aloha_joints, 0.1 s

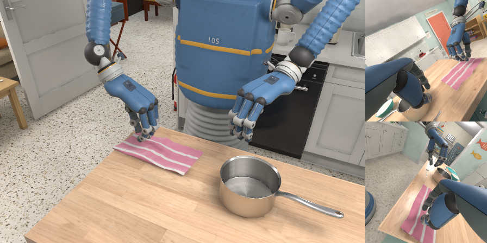R joints 126 5 14 91 -140 38 65, 656 -69 67, 0 1 -100, 6 100 1, 16, tips 26 54 198, 37 96 200, 7 96 200, -22 97 194. L joints 148 35 -2 136 -31 38 -24, 599 281 139, 35 -16 -92, -84 37 -38, 17, tips 26 -53 198, 37 -96 200, 7 -96 200, -22 -97 194. Torso joints 329. Camera 1427 462 737, -74 -36 -57, -43 90 1
[2.585, 0.603, -0.042, 2.379, -0.545, 0.668, -0.418, 0.11, 0.026, -0.053, 0.198, 0.037, -0.096, 0.200, 0.007, -0.096, 0.200, -0.022, -0.097, 0.194, 2.205, 0.084, 0.251, 1.590, -2.450, 0.655, 1.141, 0.10, 0.026, 0.054, 0.198, 0.037, 0.096, 0.200, 0.007, 0.096, 0.200, -0.022, 0.097, 0.194, 0.329]

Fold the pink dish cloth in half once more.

[2.604, 0.639, -0.061, 2.360, -0.598, 0.618, -0.411, 0.11, 0.026, -0.053, 0.198, 0.037, -0.096, 0.200, 0.007, -0.096, 0.199, -0.022, -0.097, 0.193, 2.153, 0.047, 0.225, 1.544, -2.426, 0.685, 1.077, 0.10, 0.026, 0.053, 0.198, 0.037, 0.096, 0.200, 0.007, 0.097, 0.200, -0.022, 0.097, 0.194, 0.329]
